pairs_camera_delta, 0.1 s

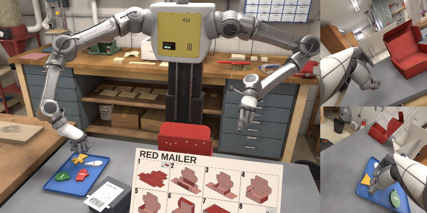R -353 204 1170, 2 90 43, 95 12 -29, 2, tips 18 38 122, 19 64 124, 7 47 80, -11 43 72. L 338 90 1131, -26 96 6, 19 -1 98, 34, tips 13 -16 134, 16 -86 136, 7 -47 81, -11 -44 72. Base. Camera 1568, -1 -90 -43

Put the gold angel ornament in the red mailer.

R: position x=-1 y=+6 z=+3 rotation rx=-0.5 ry=+1.4 rz=+0.6 grip=+2 thumb thumb_x=+0 thumb_y=-2 thumb_z=+0 index index_x=+0 index_y=+2 index_z=+0 middle middle_x=+0 middle_y=+0 middle_z=+0 ring ring_x=+0 ring_y=+0 ring_z=+0 | L: position x=+0 y=+0 z=+0 thumb thumb_x=+0 thumb_y=+0 thumb_z=+0 index index_x=+0 index_y=+0 index_z=+0 middle middle_x=+0 middle_y=+0 middle_z=+0 ring ring_x=+0 ring_y=+0 ring_z=+0
